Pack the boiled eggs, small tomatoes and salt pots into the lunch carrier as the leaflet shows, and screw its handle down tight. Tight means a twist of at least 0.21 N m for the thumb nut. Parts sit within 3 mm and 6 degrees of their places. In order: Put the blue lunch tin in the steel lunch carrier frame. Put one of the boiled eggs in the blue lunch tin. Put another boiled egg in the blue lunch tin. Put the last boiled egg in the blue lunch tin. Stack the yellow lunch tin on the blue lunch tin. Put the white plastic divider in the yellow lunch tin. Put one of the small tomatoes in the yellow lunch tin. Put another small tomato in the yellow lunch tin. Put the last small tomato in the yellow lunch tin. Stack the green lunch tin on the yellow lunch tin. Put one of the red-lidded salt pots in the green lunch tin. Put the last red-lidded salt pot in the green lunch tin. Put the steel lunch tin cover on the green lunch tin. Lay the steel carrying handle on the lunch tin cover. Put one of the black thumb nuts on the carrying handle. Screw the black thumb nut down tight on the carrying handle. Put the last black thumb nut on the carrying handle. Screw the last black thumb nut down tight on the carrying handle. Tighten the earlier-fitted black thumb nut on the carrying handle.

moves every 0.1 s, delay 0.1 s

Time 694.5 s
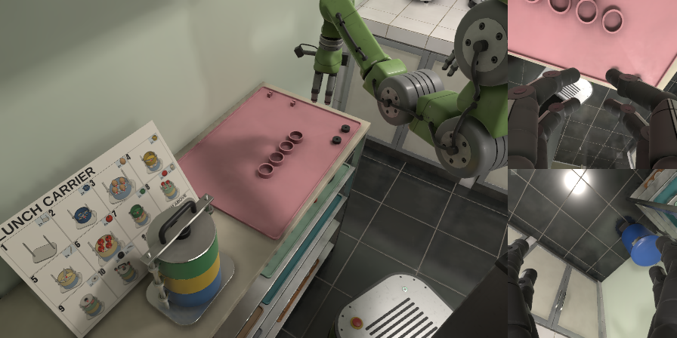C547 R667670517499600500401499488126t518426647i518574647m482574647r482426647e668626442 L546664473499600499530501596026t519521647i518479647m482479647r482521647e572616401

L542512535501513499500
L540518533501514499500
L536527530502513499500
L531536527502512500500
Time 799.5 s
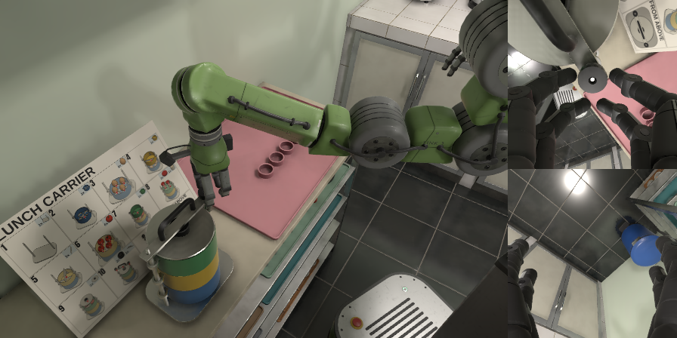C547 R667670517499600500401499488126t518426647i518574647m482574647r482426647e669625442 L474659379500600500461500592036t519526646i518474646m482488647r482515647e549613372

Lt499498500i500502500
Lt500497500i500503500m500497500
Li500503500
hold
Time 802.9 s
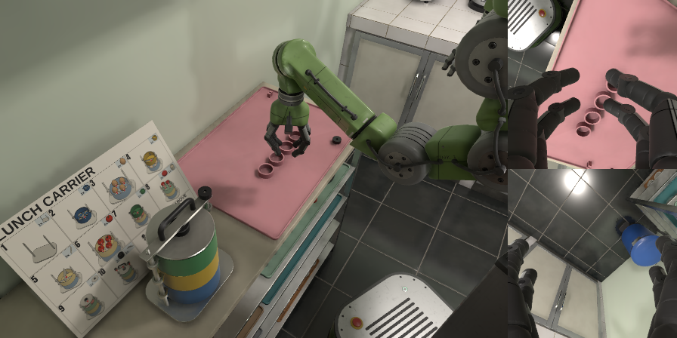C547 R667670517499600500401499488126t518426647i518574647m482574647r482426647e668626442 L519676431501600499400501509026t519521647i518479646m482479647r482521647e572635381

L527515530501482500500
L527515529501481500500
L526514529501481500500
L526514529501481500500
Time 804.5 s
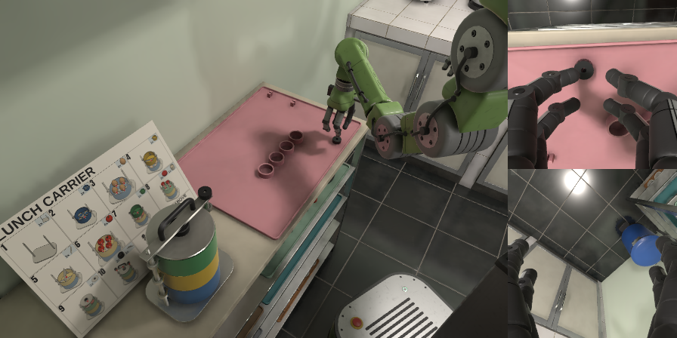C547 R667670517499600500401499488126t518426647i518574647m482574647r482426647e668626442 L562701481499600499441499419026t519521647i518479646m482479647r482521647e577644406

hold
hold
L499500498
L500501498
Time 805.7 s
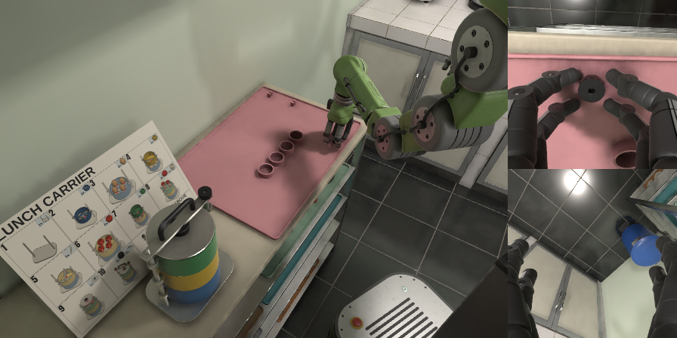C547 R667670517499600500401499488126t518426647i518574647m482574647r482426647e669626442 L563714482500600500445501417026t519521647i518479646m482479647r482521647e577646406

hold
Lt500497500i500502500m500503500r500497500
Lt500495500i500504500m500505500r500495500
Lt500495500i500504500
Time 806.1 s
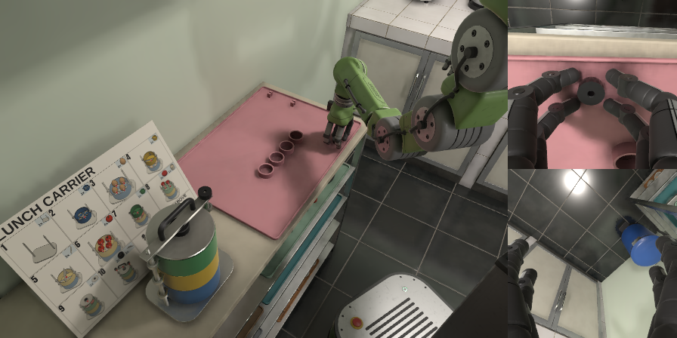C547 R667670517499600500401499488126t518426647i518574647m482574647r482426647e669626442 L563715482500600501445501417025t519520647i518479646m482479647r482521647e578646406

Lt500495500i500504500m500505500r500495500
Lt500495500i500504500m500505500r500495500
Lt500495500i500504500m500505500r500495500
Lt500496500i500504500m500505500r500495500
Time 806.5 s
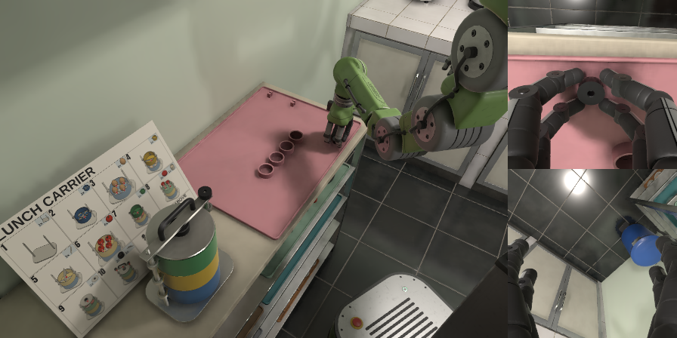C547 R667670517499600500401499488126t518426647i518574647m482574647r482426647e669626442 L563715482500600501445501417014t519514647i518484646m482485647r482515647e578646406

Li500504500
Lt500498499i500502499m500503499r500497499
Lt500493497i500509497m500509496r500491496
Li500509496m500509496r500491496
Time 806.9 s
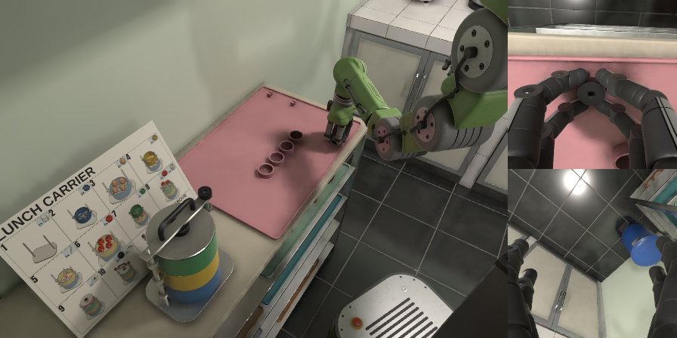C547 R667670517499600500401499488126t518426647i518574647m482574647r482426647e669626442 L563715482500600501445501417007t519510647i518487646m482489647r482510647e578646406

Lt500495498i500507497m500506497r500494497
Li500504499m500504499r500496499
Lt500499500i500502500m500503499r500497499
Lt499500500i500501500m500502500r500498500
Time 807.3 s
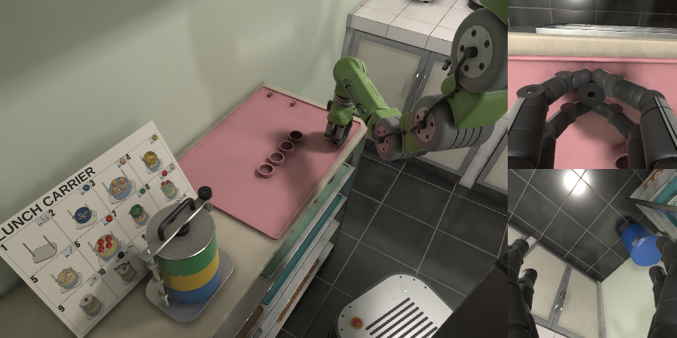C547 R667670517499600500401499488126t518426647i518574647m482574647r482426647e669626442 L563715482500600501445501417000t519506645i518492644m482493645r482506645e578646406

Li500501500r500499500
hold
Lt500501500i500499500m500501500r500499500
Lm500499500
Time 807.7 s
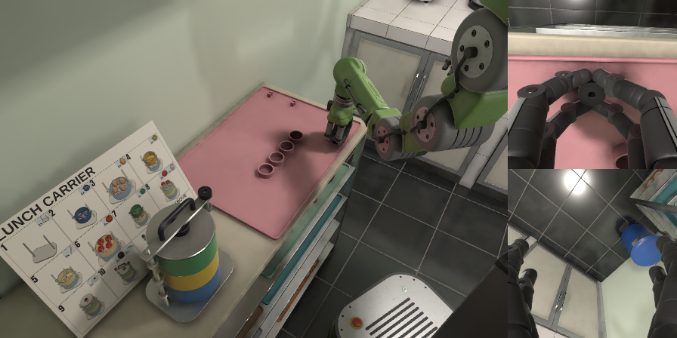C547 R667670517499600500401499488126t518426647i518574647m482574647r482426647e669626442 L563715482500600501445501417000t519507645i518491645m482493645r482507646e578646406

Li500499500r500501500
L500497499t499501501i500498501
L500487499
L500477498i500501500m500501500r500499500
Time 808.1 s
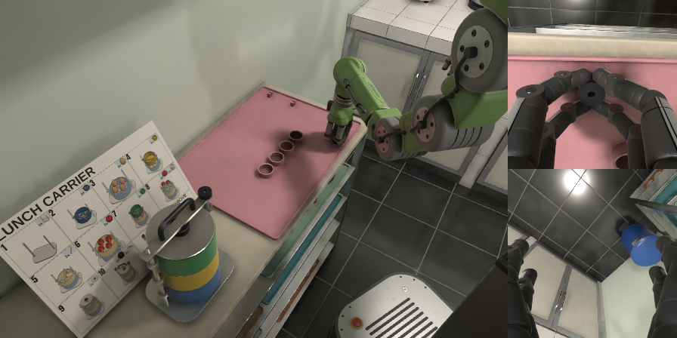C547 R667670517499600500401499488126t518426647i518574647m482574647r482426647e669626442 L563715482500600501445501417001t519507645i518490645m482493645r482508646e578646406

L500475498i500501500m500500501
L500480499t500501500i500499500r500500501
L500488499m500499500
Lm500499500r500501500
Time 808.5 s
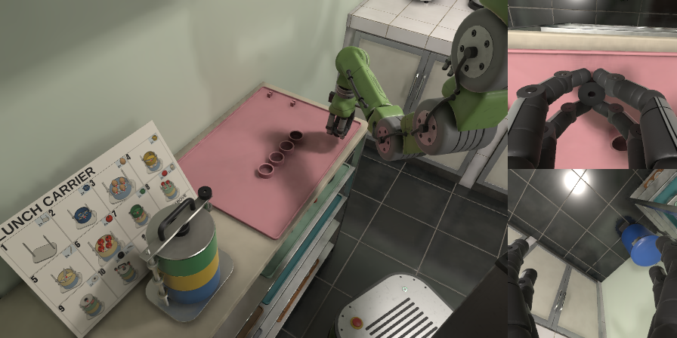C547 R667670517499600500401499488126t518426647i518574647m482574647r482426647e669626442 L563706482500600501445501417001t519508646i518490646m482493646r482508646e578645405

hold
Li500499501
Lt500501500
Lm500498500
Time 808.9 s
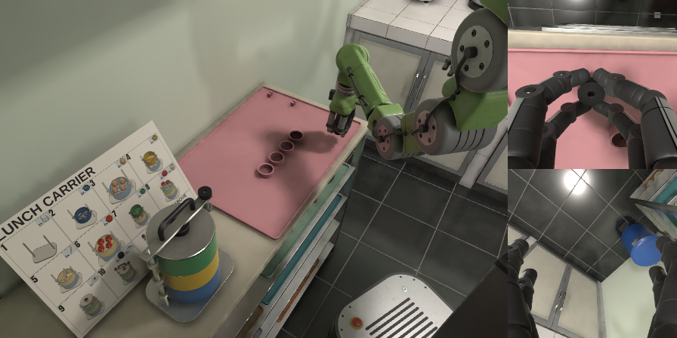C547 R667670517499600500401499488126t518426647i518574647m482574647r482426647e669626442 L563705482500600501445501417003t519508646i518489646m482493646r482508646e578645405

L499499499
L498500498m500499500
Lt499499500i500502499m500501500r500499500
Lt499498499i500504498m500503499r500497499
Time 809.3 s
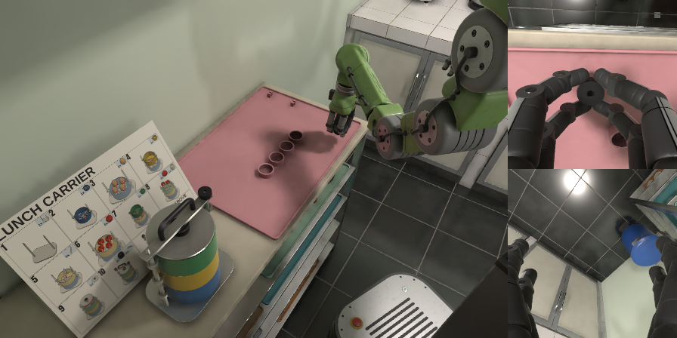C547 R667670517499600500401499488126t518426647i518574647m482574647r482426647e669626442 L563705482500600501445501417004t519509646i518489646m482492645r482508646e578645406

hold
L500499499i500503499m500502500r500498499
L499491498t500499500m500501500
L496476497m500502499r500498499
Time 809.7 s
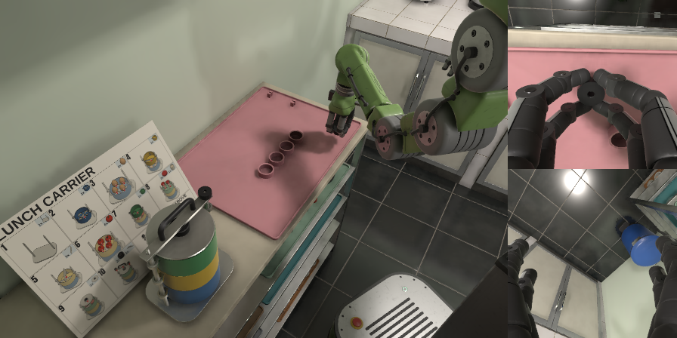C547 R667670517499600500401499488126t518426647i518574647m482574647r482426647e669626442 L563705482500600501445501417003t518508646i518490646m482493645r482508646e578645405

L488464493500497500500
L477459487500493500500m500501499
L468457484500491500500t500499500i500501500r500499500
L463458483499490500500m500499500
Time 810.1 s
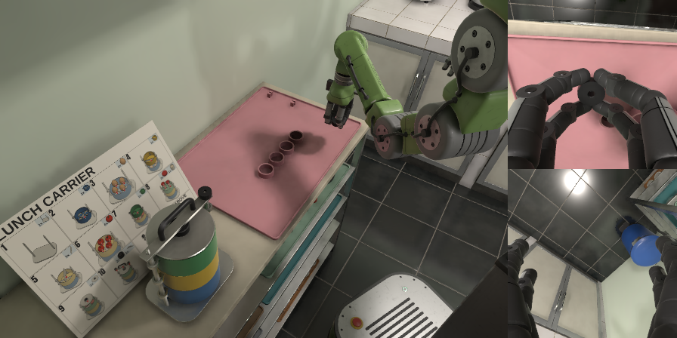C547 R668670517499600500401499488126t518426647i518574647m482574647r482426647e669626442 L558692479500600501448501414003t519508646i518490646m482493645r482508646e576643404

L461459482499489500500t499500500r500501500
L461458481499489500500i500501500m500499501
L461458481499490500500t500501500i500500499e485468499
L461458480499490500500
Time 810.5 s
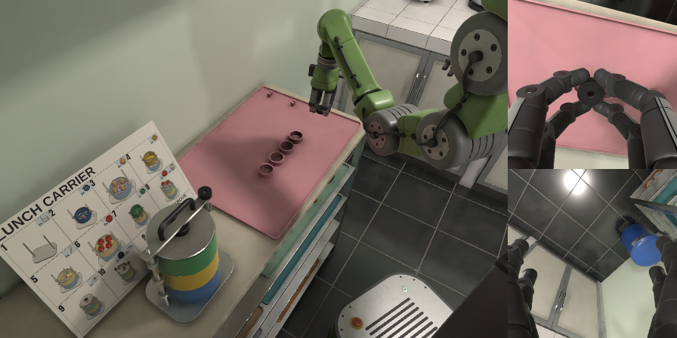C547 R667670517499600500401499488126t518426647i518574647m482574647r482426647e668626442 L543675472500600502461502408003t518509646i518489646m482492645r482508646e570638404

L460461478499489500500i500499500
L460466475499489500500i500501500
L459467472499489500500t500498499i500503499m500501499r500498499
L460470468499489500500i500503499m500502499r500497499
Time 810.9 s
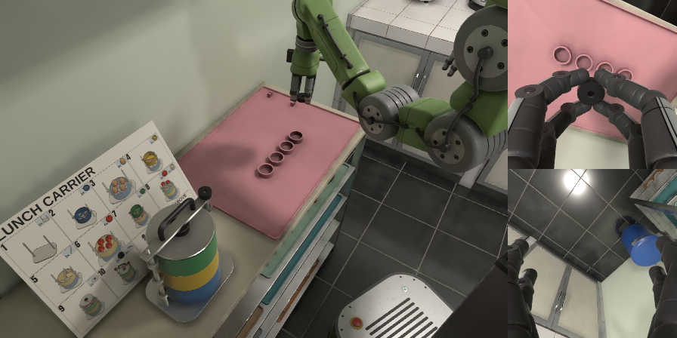C547 R667670517499600500401499488126t518426647i518574647m482574647r482426647e669624442 L526659464500600502476502403004t519509646i518489646m482492646r482509646e564625402

L460473465499487501500
L459477463499486501500i500503499
L459481461499485500500t500498499i500504499m500503499r500497499
L460485459499485500500
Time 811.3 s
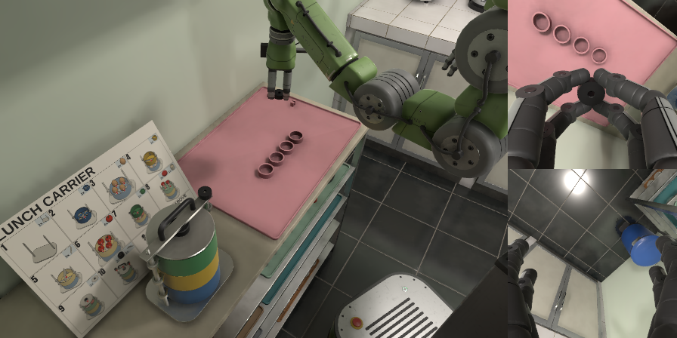C547 R667670517499600500401499488126t518426647i518574647m482574647r482426647e669624442 L509648450500600501494501400003t519508646i518490646m482493645r482508646e558614397

L461489457499485500500
L462494456499485500500i500503499m500502499
L463497455500485501500
L465499453500486501500
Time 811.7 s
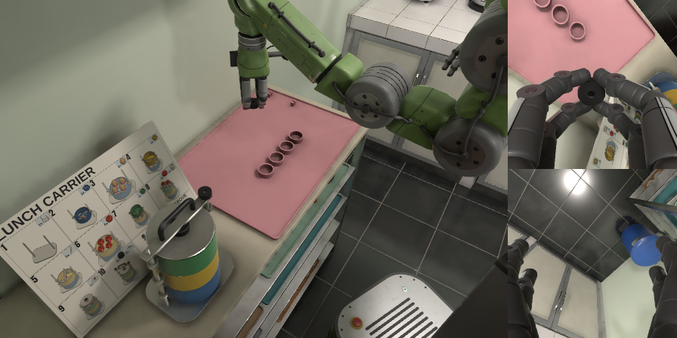C547 R667670517499600500401499488126t518426647i518574647m482574647r482426647e669624442 L493643433501600500515500401002t519508646i518490646m482493645r482508646e552608391

L467499452500486501500t499499500
L468500451499486501500
L468500451499486501500i500502499
L470500450499486501500m500501500r500498500
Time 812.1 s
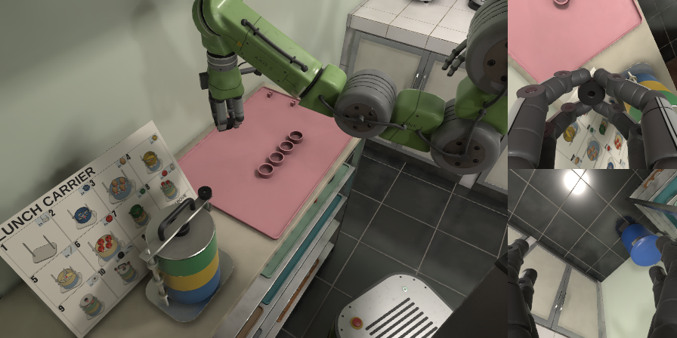C547 R667670517499600500401499488126t518426647i518574647m482574647r482426647e669624442 L478643413500600501535501406002t519509646i518490646m482493645r482508646e545608385

L472499449500486500500r500499500
L473499448500487500500t500499500i500501500m500500501
L474498447499488501500
L475498447499488501500t500501500i500500501m500499500r500501500
